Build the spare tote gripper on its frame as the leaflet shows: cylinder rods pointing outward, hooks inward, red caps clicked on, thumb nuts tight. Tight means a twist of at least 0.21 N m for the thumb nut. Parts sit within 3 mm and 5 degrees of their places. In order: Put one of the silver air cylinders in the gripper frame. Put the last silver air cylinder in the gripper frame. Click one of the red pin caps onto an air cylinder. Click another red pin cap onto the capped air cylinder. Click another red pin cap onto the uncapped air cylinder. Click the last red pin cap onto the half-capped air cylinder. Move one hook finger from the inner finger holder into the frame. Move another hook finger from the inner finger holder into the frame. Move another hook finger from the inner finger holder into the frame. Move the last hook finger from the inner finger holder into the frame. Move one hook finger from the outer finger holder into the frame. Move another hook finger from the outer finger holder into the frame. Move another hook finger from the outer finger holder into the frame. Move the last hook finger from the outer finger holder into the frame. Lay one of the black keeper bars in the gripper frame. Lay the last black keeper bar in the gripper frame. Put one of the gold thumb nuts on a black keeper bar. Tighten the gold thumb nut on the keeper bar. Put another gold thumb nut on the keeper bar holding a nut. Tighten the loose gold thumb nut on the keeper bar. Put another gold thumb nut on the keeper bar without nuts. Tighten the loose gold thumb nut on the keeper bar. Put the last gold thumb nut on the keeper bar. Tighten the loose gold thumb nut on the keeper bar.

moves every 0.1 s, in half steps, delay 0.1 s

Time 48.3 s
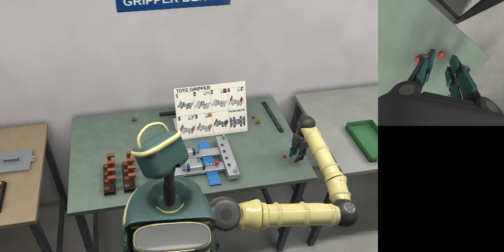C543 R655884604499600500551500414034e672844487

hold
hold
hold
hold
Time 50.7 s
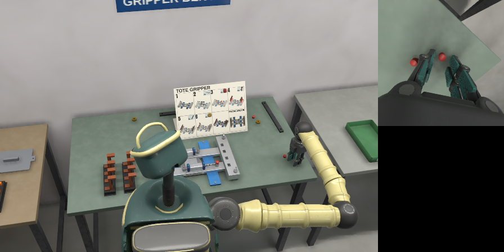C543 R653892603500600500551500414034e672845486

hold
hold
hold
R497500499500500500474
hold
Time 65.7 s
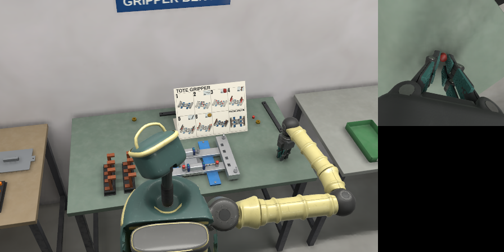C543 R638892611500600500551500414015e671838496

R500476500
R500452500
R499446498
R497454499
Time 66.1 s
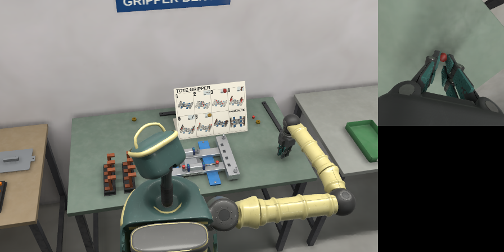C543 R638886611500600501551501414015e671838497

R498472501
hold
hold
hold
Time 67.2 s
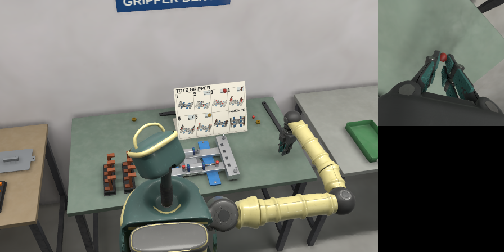C543 R638881611500600500551500414015e671837497

R471496498500488500500
R444492498500474500500
R419488500499462498500
R404488500500450500500
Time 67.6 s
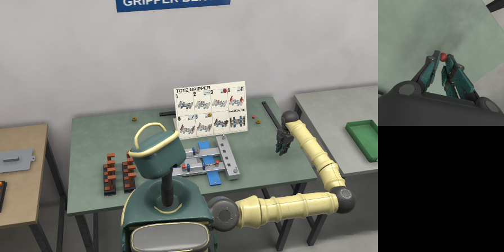C543 R633881611500600500559500419015e671836499

R389488499500436500500
R382486497500426500500e489468545
R376486499498416501500e487466550
R371488499499408503500e479462559
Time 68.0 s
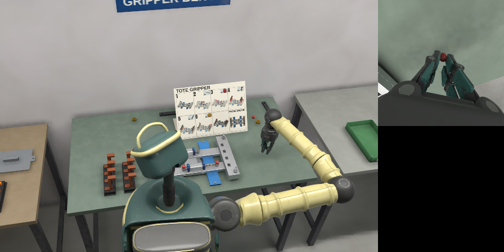C543 R611878611501600500589499455015e669828508

R372486501499402503500e476458562
R376488499499402503500e471458566
R378490499499400503500e466456570
R383492501499400503500e460454575
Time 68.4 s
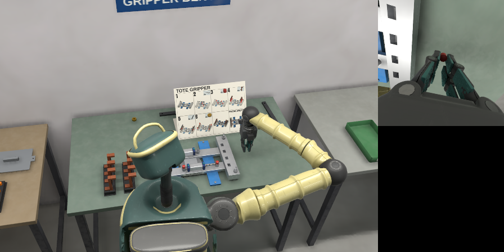C543 R582875611501600500597499526015e663817523

R380490500499402503500e453454579
R372488501499404503500e444454585
R371490499501412502500e436458586
R373492498500418500500e431460585
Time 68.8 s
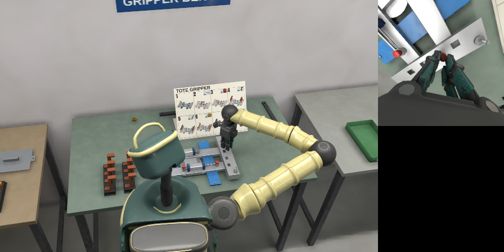C543 R556873611501600500554500584015e652807541

R387498500499430503500
R400504501499444503500
R428510501501462502500
R460514500501478502500
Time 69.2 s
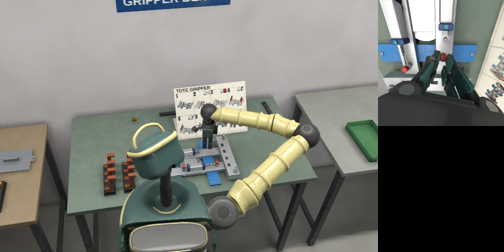C543 R531873610501600500503500600015e637799559

R483510500501490502500
hold
hold
hold
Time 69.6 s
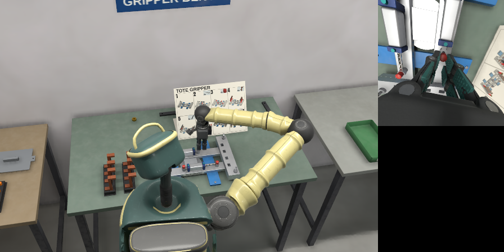C543 R526875611500600500493500600015e633798563

hold
hold
hold
R498506501
R498512501
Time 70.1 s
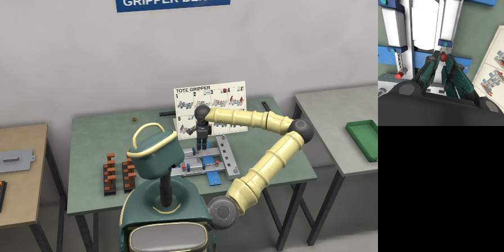C543 R525875611500600500493500600015e633798563

R498514501
R500514500
R499514498
R500514500
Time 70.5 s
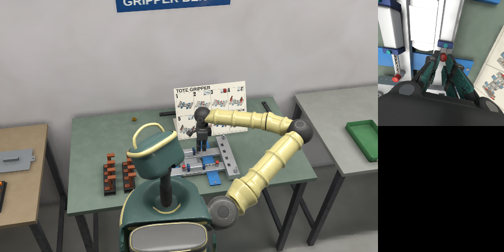C543 R525878611500600500493500600015e633799563

R500514500
R500516500
R500516500
hold
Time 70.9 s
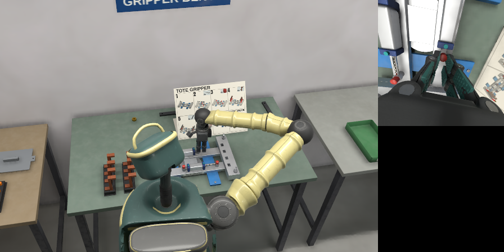C543 R525879611499600501493499600015e633800563

hold
R500506500
R500498500
R500496500
hold
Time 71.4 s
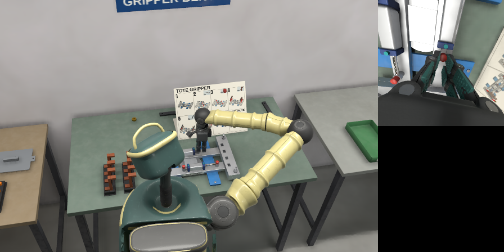C543 R525879611500600500493500600015e633800563

hold
R500498500500500500514
R500500500500500500509
hold
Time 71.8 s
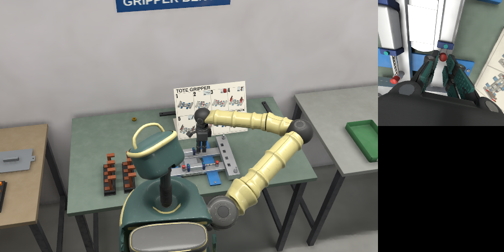C543 R525879611500600500493500600027e633800564

hold
hold
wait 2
R502478499e505502496
R512460504500498500500e510496488
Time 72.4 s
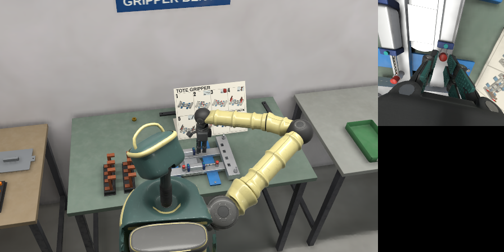C543 R525879611500600500493500600024e633800564

R544466516500492500500e529504470
R581482528500484500500
R606494537498478501500
R616500542499476498510
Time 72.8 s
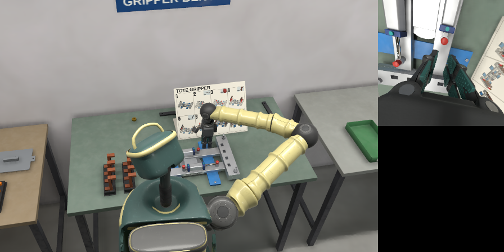C543 R535873614500600501486499599024e640802557

R617502546499472498500
R619504550499470498500
R616506553501468497500e531532463
R615506557501466497500
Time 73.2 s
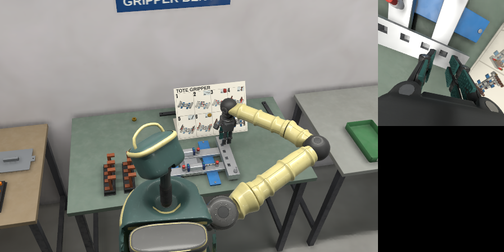C543 R561873624499600500466500594034e650808545

R612506561499464498500
R610506566501464497500
R605508570501464497500
R603508577501464497500
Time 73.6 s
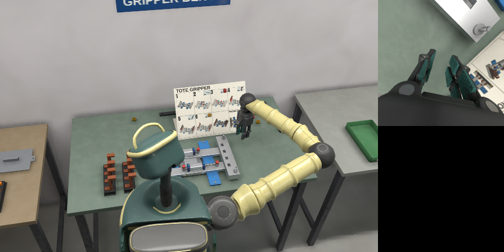C543 R586874637499600500442500582034e654813540

R593508585502464499500
R584508593501466497500
R571510606501466497500e461502561
R552510615501468497500
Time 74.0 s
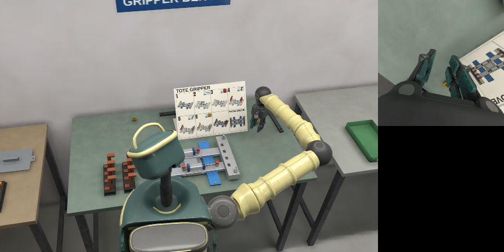C543 R608877656499600499423500563034e651813545

R528514622503470497500
R504514625503470497500
R479514615503476497500
R463514601503480497500
